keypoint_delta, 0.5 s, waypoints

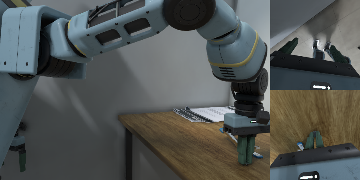R 293 289 735, 0 100 0, -97 0 -25, 9. L -485 460 1087, 0 100 0, 89 0 -46, 110. Camera 1055, 0 14 99, 100 0 0

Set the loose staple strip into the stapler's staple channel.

R500457553534493480543499480
